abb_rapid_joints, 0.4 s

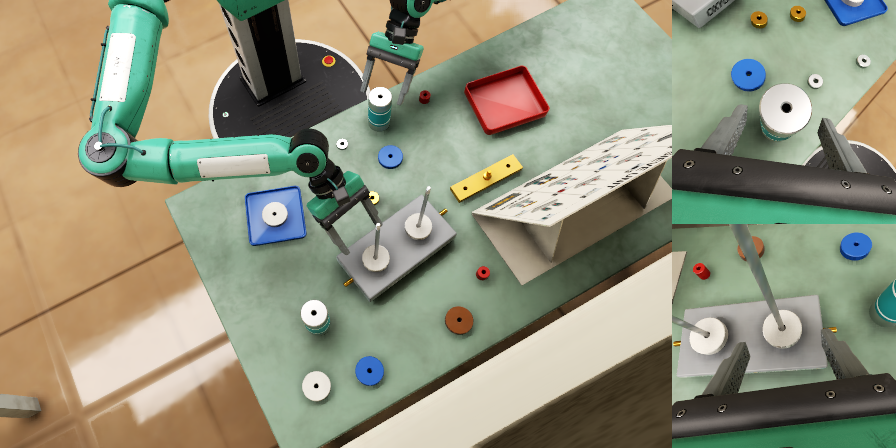R joints 77 40 -81 102 -134 67 -123, 720 -149 115, 66 12 -74, 18 -98 0, 78. L joints 78 53 -91 139 -129 54 -140, 450 75 101, 38 -55 -74, -82 -58 1, 78. Torso joints 508. Base. Camera 1042 -342 1155, -33 15 -93, 51 86 -5
T_ROB_R: MoveAbsJ [77.3,39.6,-81.4,101.8,-134.1,66.8,-122.6], vmax, fine, tool0;
T_ROB_R: g_MoveTo 78.3;
T_ROB_L: MoveAbsJ [77.6,52.8,-91.0,138.5,-128.7,53.6,-139.8], vmax, fine, tool0;
T_ROB_L: g_MoveTo 77.6;
Set_torso [507.6];
Set_base [0.0,0.0,0.0];

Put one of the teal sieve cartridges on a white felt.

T_ROB_R: MoveAbsJ [78.5,46.6,-80.0,103.4,-129.9,65.3,-127.2], vmax, fine, tool0;
T_ROB_L: MoveAbsJ [75.3,50.5,-91.8,136.2,-132.3,53.1,-139.2], vmax, fine, tool0;
